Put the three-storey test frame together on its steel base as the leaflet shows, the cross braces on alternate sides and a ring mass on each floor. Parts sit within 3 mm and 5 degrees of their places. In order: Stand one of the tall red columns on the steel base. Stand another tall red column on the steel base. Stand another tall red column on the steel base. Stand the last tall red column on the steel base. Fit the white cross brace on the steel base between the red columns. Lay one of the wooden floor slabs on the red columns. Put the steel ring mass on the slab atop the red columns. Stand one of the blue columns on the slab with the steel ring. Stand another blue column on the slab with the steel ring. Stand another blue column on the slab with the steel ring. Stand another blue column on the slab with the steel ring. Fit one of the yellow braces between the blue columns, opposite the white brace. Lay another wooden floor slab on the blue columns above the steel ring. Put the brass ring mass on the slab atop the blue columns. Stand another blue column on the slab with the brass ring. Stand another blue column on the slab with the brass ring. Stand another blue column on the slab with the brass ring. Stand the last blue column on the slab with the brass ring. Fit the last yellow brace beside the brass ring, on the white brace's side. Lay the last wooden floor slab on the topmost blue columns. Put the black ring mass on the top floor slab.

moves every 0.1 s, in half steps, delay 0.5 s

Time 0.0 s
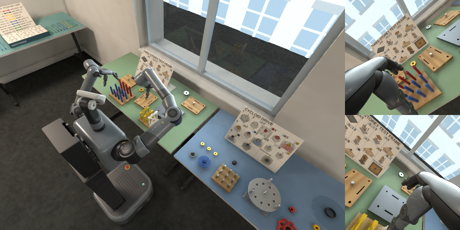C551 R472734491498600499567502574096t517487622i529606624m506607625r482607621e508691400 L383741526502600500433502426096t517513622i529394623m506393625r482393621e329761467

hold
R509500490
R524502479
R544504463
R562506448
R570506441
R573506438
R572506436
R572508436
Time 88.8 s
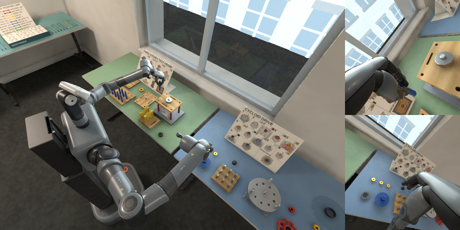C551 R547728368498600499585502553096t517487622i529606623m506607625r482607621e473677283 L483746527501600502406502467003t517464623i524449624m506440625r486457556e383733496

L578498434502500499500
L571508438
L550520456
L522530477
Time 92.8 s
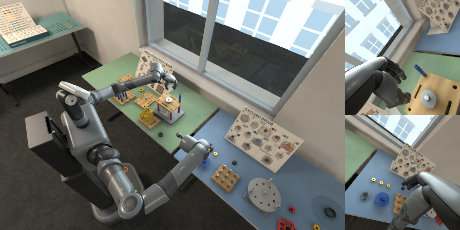C551 R547728368498600499585502553096t517487622i529606623m506607625r482607621e473677283 L500734505503600504406504467033t517478623i526428625m506428625r487459566e402729491

L396526542499500503500
L399524543
L400522542497502503500
L400526540
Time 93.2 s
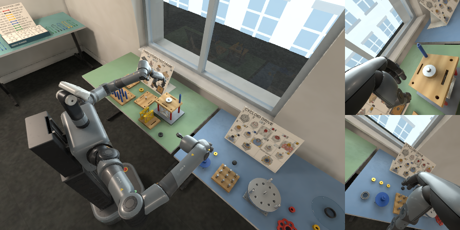C551 R547728368498600500585502553096t517487622i529606623m506607625r482607621e473677283 L478737514503600503406504467033t517478623i526428625m506428625r487459566e382734495

L398530541498500501500
L397530544
L397530544
L398530541499500503500
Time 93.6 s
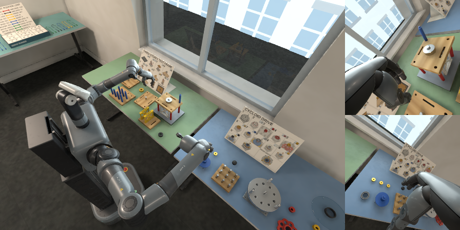C551 R547728368498600500585502553096t517487622i529606623m506607625r482607621e473677283 L456742523502600503406503467033t517478623i526428625m506428625r487459566e361738493

L399530538
L401530538498500501500
L403532537
L407534538499500503500
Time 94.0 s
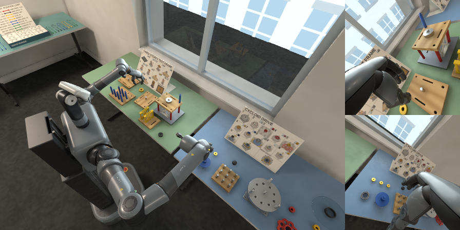C551 R547728368498600500585502553096t517487622i529606623m506607625r482607621e473677283 L433748532503600502405503467033t517478623i526428625m506428625r487459566e345741486

L411538536
L413542536498500501500
L418546532498500501500
L442546523
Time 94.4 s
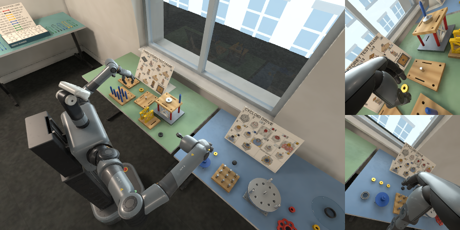C551 R547728368498600500585502553096t517487622i529606623m506607625r482607621e473677283 L411755540503600501405503468033t517478623i526428625m506428625r487459566e334744478

L469542513
L489526504
hold
hold
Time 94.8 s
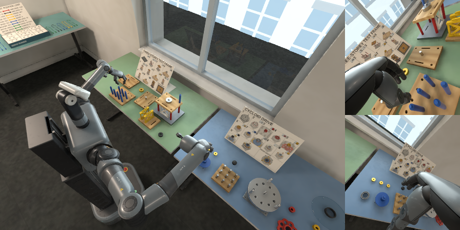C551 R547728368498600500585502553096t517487622i529606623m506607625r482607621e473677283 L392764548502600500405502468033t517478623i526428625m506428625r487459566e328745472

hold
L498528501t500498500i500502500m500503500
L497554499t500496500i500505500m500505500
L498556501t500496500m500506500
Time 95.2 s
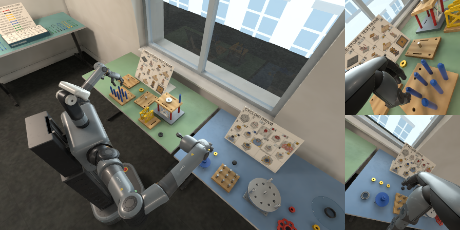C551 R547728368498600499585502553096t517487622i529606623m506607625r482607621e473677283 L385771551502600499405502468033t517478623i526428625m506428625r487459566e327746469

L499544503t500496500i500505500m500506500
L499524503500500500500t500497500i500505500m500506500
L500508500t500497500i500505500m500506500
Lt500497500i500505500m500506500
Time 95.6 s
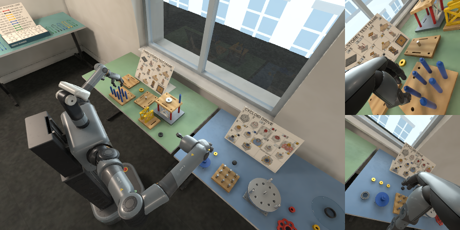C551 R547728368498600499585502553096t517487622i529606623m506607625r482607621e473677283 L385775551501600499405501468031t517477623i526429625m506430625r487459566e327747469

Lt500497500i500505500m500506500
Lt500496500i500505500m500506500
Lt500496500i500505500m500506499
Lt500498500i499505500m500506499
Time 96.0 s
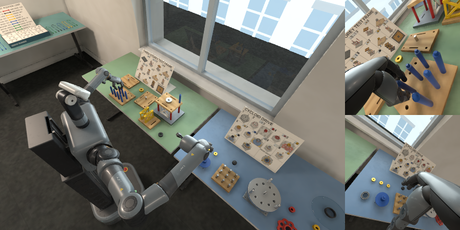C551 R547728368498600499585502553096t517487622i529606623m506607625r482607621e473677283 L385783551502600499405501468020t517473623i525436625m506437625r487459566e328749467

Lt500497499i500502499m500502499
Lt501492497i500503498m500503498r500500498
Lt501486496i500504498m500504497r500500497
L500498500i500505498m500505497
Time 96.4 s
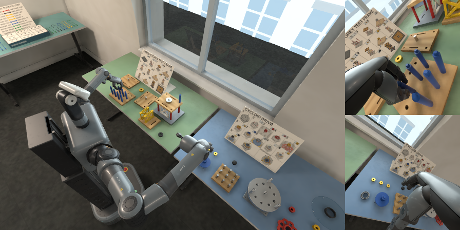C551 R547728368498600499585502553096t517487622i529606623m506607625r482607621e473677283 L385783551502600499405501468010t517470623i525441625m506444625r487459566e328749467

L501488497i499507498r500500497
L501474497499502498500m500506498r500500497
L500456500
L500438500r500500497
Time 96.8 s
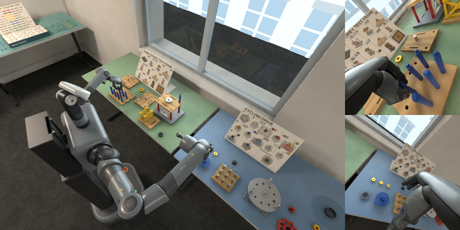C551 R547728368498600499585502553096t517487622i529606623m506607625r482607621e473677283 L385783551502600499405501468008t517469623i524442624m506446625r487459565e328749467

L504416499
L509404495
L523410487m500505497r500499498
L534430481
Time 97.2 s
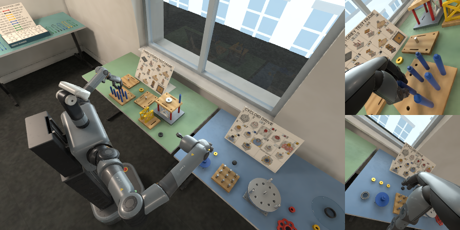C551 R547728368498600499585502553096t517487622i529606623m506607625r482607621e473677283 L385779551502600499405502468007t517467623i524442625m506446624r487459562e327749467

L524460485
Lr500499498
L500500500
hold
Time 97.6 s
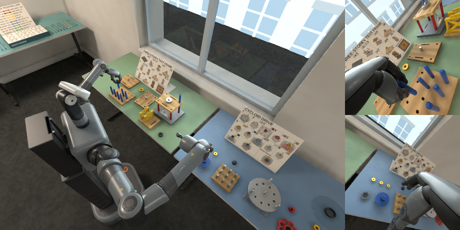C551 R547728368498600499585502553096t517487622i529606623m506607625r482607621e473677283 L387761550502600499405502469007t517468623i524442625m506447625r487459559e327744471

L506500498
L528496484
L553492470
L571488455
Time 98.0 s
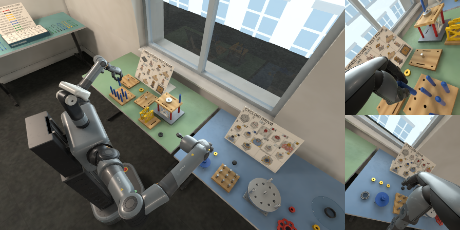C551 R547728368498600499585502553096t517487622i529606623m506607625r482607621e473677283 L391753547502600499405502469007t517468623i524442625m506447624r487458557e327742474

L583486447500498500500
L588484443
L588484443e528504518
L589484445
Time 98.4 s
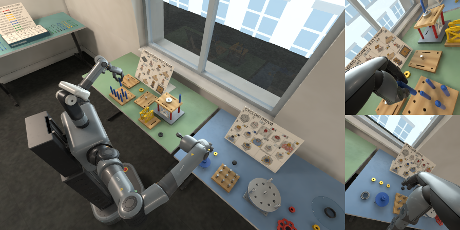C551 R547728368498600499585502553096t517487622i529606623m506607625r482607621e473677283 L395753545502600499405502468007t517468623i524442625m506447624r486458556e328742474

L590482444
L590480444
L590482444497500499500
L590484442
